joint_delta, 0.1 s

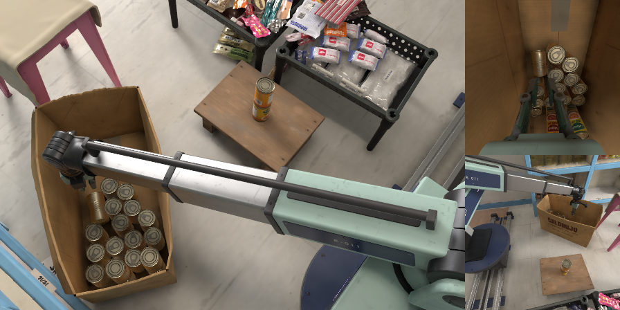R joints -18 68 204 204 0 -68 54, 814 245 208, 0 0 -100, -59 -81 1, 18. Torso joints 275. Base. Camera 236 375 1484, 24 -33 -92, -77 -63 3

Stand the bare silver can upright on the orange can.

R501479507507500521499500
